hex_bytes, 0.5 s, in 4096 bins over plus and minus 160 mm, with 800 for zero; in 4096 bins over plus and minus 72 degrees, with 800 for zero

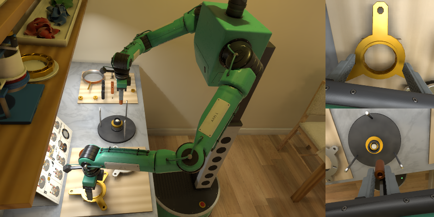R -106 782 975, 0 100 0, -16 0 99, 19. L -164 955 550, 0 100 0, 2 0 100, 92. Base. Camera 1015, 9 65 76, 99 -14 0

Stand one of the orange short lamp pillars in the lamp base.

7473F3818800800800DE27FE7FC801800800800294800800800
